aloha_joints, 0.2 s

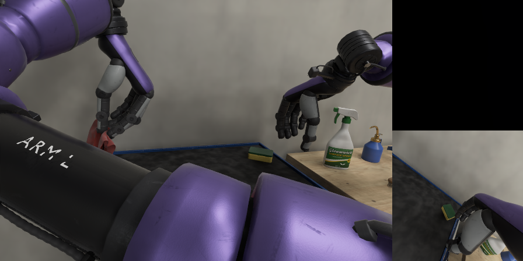R joints 104 24 -80 111 -115 97 -97, 720 -47 136, 0 0 -100, 100 0 0, 90, tips 26 24 218, 37 140 219, 7 140 219, -22 141 213, -48 145 191. L joints 109 56 -79 84 105 -108 -56, 712 568 203, -1 46 -89, -2 89 46, 0, tips 26 -71 217, 37 -95 220, 7 -89 219, -22 -88 212, -49 -92 191. Torso joints 396. Camera 12 541 431, 90 -29 -32, -29 -96 5
[1.907, 0.978, -1.381, 1.472, 1.831, -1.880, -0.971, 0.00, 0.026, -0.071, 0.217, 0.037, -0.095, 0.220, 0.007, -0.089, 0.219, -0.022, -0.088, 0.212, -0.049, -0.092, 0.191, 1.816, 0.420, -1.399, 1.934, -2.006, 1.687, -1.697, 0.54, 0.026, 0.024, 0.218, 0.037, 0.140, 0.219, 0.007, 0.140, 0.219, -0.022, 0.141, 0.213, -0.048, 0.145, 0.191, 0.396]

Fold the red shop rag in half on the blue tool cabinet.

[1.898, 1.017, -1.402, 1.459, 1.806, -1.875, -1.034, 0.00, 0.029, -0.095, 0.208, 0.036, -0.081, 0.214, 0.008, -0.082, 0.216, -0.022, -0.089, 0.212, -0.049, -0.092, 0.191, 1.815, 0.421, -1.399, 1.934, -2.007, 1.685, -1.697, 0.54, 0.026, 0.024, 0.218, 0.036, 0.140, 0.219, 0.007, 0.141, 0.219, -0.022, 0.142, 0.213, -0.048, 0.145, 0.192, 0.396]
